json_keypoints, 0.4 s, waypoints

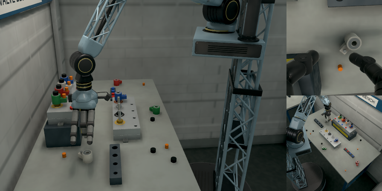R 560 549 119, -2 3 -100, -24 97 4, 54, tips 0 -40 175, 30 125 157, 0 38 178, -30 124 157. Base. Camera 123 1445 684, 20 -90 -39, -97 -23 1
{"arm": {"points": [562.3, 544.8, 239.2, 569.5, 512.8, 117.9, 551.3, 584.9, 120.6], "thumb": [0.0, -39.9, 175.4], "index": [30.3, 124.6, 157.0], "middle": [0.0, 37.9, 177.6], "ring": [-30.3, 124.5, 156.9]}, "base": [0.0, 0.0, 0.000]}

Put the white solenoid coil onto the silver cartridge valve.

{"arm": {"points": [560.5, 608.4, 199.4, 571.7, 577.7, 78.0, 546.9, 648.3, 81.0], "thumb": [0.0, -40.2, 175.4], "index": [30.3, 124.7, 157.0], "middle": [0.0, 38.1, 177.5], "ring": [-30.3, 124.0, 157.5]}, "base": [0.1, 0.0, 0.000]}
